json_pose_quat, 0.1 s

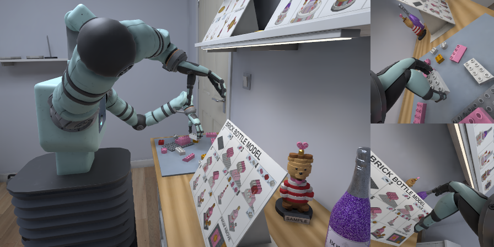R 413 -265 383, 16 -27 -95, 93 -27 23, 81, tips 13 -10 103, 18 89 104, 3 89 105. L 507 236 91, 0 0 -100, -42 91 0, 55, tips 13 -5 105, 18 -72 105, 4 -72 105. Base. Camera 228 -883 504, 19 94 -29, 98 -20 -2
{"right": {"position": [0.413, -0.265, 0.383], "rotation": [0.159, 0.797, 0.583, -0.016], "gripper": 0.081, "thumb": [0.013, -0.010, 0.103], "index": [0.018, 0.089, 0.104], "middle": [0.003, 0.089, 0.105]}, "left": {"position": [0.507, 0.236, 0.091], "rotation": [0.000, 0.215, -0.977, 0.002], "gripper": 0.055, "thumb": [0.013, -0.005, 0.105], "index": [0.018, -0.072, 0.105], "middle": [0.004, -0.072, 0.105]}, "base": [0.000, 0.000, 0.000]}

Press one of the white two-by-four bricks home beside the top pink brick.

{"right": {"rotation": [0.160, 0.797, 0.583, -0.016]}, "left": {"position": [0.504, 0.242, 0.102], "rotation": [0.001, 0.287, -0.958, 0.002], "gripper": 0.051, "thumb": [0.013, -0.007, 0.105], "index": [0.018, -0.070, 0.105], "middle": [0.004, -0.071, 0.105]}}
